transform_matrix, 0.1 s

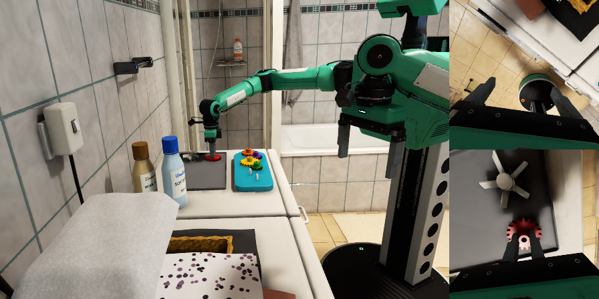R 597 -487 29, 0 0 -100, -52 -85 0, 21. L 592 313 276, 0 0 -100, 0 -100 0, 110. Camera 1095 729 533, -39 -85 -35, -90 43 -4
right matrix: 0.854 -0.521 -0.001 0.597 -0.521 -0.854 0.004 -0.487 -0.003 -0.002 -1.000 0.029; gripper: 0.021
left matrix: 1.000 0.000 -0.002 0.592 0.000 -1.000 0.000 0.313 -0.002 0.000 -1.000 0.276; gripper: 0.110

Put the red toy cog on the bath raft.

right matrix: 0.854 -0.521 0.000 0.596 -0.521 -0.854 0.003 -0.484 -0.002 -0.002 -1.000 0.036; gripper: 0.000
left matrix: 1.000 0.001 -0.002 0.592 0.001 -1.000 -0.001 0.312 -0.002 0.001 -1.000 0.276
